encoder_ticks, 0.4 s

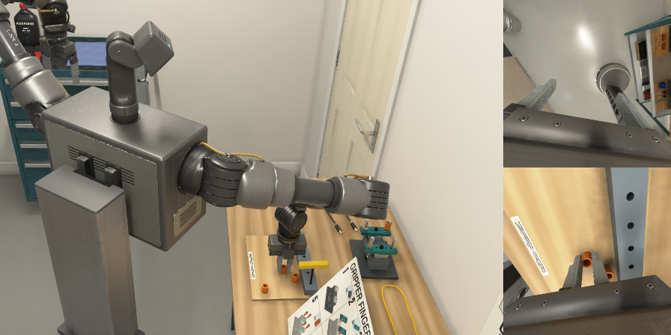R joints 72 52 -113 121 -62 -28 120, 344 -331 32, 0 0 -100, 56 -83 0, 18. L joints 1 137 -7 116 -60 38 124, 346 530 445, 0 0 -100, 0 -100 0, 110. Torso joints 926. Base. Camera -740 -729 1201, 74 37 -57, 48 -87 6
2865,2639,763,3420,1341,1730,3412,18,2055,3604,1969,3371,1361,2485,3454,110,926,0,0,2048

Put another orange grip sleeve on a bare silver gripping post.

2937,2696,783,3432,1295,1805,3382,0,2056,3604,1970,3373,1361,2485,3456,110,926,0,0,2048
